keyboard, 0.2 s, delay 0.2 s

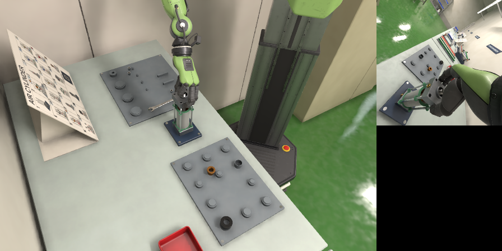R 2 712 711, -28 94 -18, 49 -1 -87, 52, tips 15 13 124, 24 81 125, 6 81 125, -10 43 56. Base. Camera 881, 2 77 64, 100 -3 0

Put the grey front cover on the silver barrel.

> s1 l1 x15
